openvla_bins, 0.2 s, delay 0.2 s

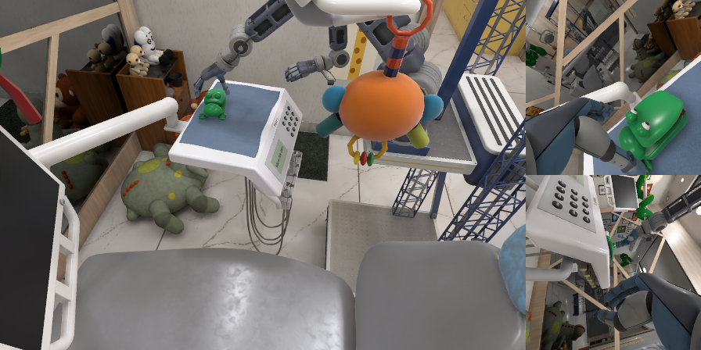R 119 -409 1416, -71 35 61, -64 4 -77, 15, tips 12 26 104, 17 53 105, 3 54 106, -11 54 102. L -172 -288 1147, -1 68 73, 100 4 -3, 81, tips 13 10 103, 18 -89 104, 3 -89 105, -11 -90 102. Camera 1752, 0 -68 -73

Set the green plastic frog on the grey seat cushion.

128 128 128 128 128 128 48 128 128 128 128 128 128 128 128 128 128 128 128 127 132 133 128 129 129 255 128 128 128 128 128 128 128 128 128 128 128 128
